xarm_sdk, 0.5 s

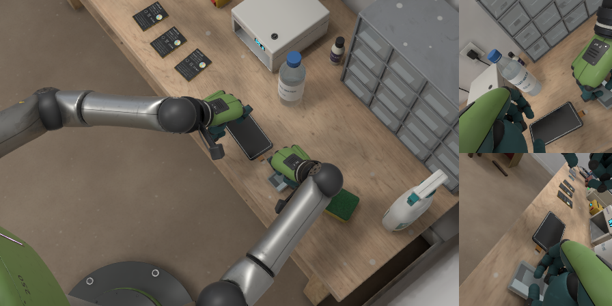R 642 -63 812, 1 0 -100, -3 100 0, 2, tips 18 34 107, 18 58 108, 6 44 74, -10 40 66, -22 39 59. L 594 75 933, 0 0 -100, -100 1 0, 20, tips 17 -23 106, 17 -71 108, 6 -44 74, -10 -40 66, -21 -39 59. Camera 342 -357 2104, 17 31 -94, 79 -61 -6
right.set_servo_cartesian([642.2, -62.9, 812.5, 179.9, 0.6, -178.4])
right.set_gripper_position(19)
right.move_thumb(17.5, 33.9, 106.6)
right.move_index(18.3, 58.4, 107.8)
right.move_middle(6.1, 43.8, 73.9)
right.move_ring(-9.6, 40.4, 65.9)
right.move_little(-21.7, 38.9, 59.2)
left.set_servo_cartesian([594.4, 74.6, 932.9, -179.8, 0.0, -90.4])
left.set_gripper_position(174)
left.move_thumb(17.1, -22.8, 106.4)
left.move_index(16.7, -71.0, 107.9)
left.move_middle(6.3, -43.9, 74.4)
left.move_ring(-10.1, -40.2, 66.2)
left.move_little(-21.1, -39.0, 59.2)

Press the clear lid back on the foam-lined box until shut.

right.set_servo_cartesian([642.5, -63.1, 802.6, 179.9, 0.5, -178.4])
right.set_gripper_position(4)
right.move_thumb(18.1, 35.9, 104.2)
right.move_index(19.1, 54.0, 106.0)
right.move_middle(6.1, 43.9, 73.0)
right.move_ring(-9.6, 40.4, 64.9)
right.move_little(-21.1, 38.8, 58.7)
left.set_gripper_position(179)
left.move_thumb(17.2, -22.7, 106.4)
left.move_index(16.6, -71.6, 107.8)
left.move_middle(6.3, -43.9, 73.7)
left.move_ring(-10.1, -40.4, 65.5)
left.move_little(-20.8, -39.0, 59.2)
